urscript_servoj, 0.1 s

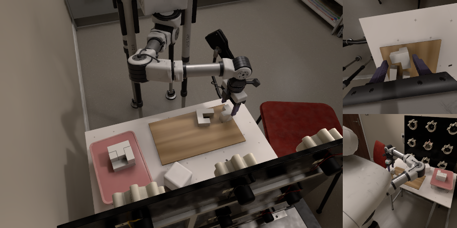R joints 38 102 -82 111 -76 92 -21, 667 148 79, -1 0 -100, 99 10 -1, 67. Torso joints 480. Base. Camera 1216 -295 902, -57 19 -80, 30 95 1
servoj([0.6645, 1.7747, -1.4393, 1.9429, -1.3247, 1.6140, -0.3739])
rq_move(101)
set_torso([0.480])
set_base([0.000, 0.000, 0.0000])

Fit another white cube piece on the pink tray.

servoj([0.6602, 1.7550, -1.4772, 1.9542, -1.3574, 1.5923, -0.3672])
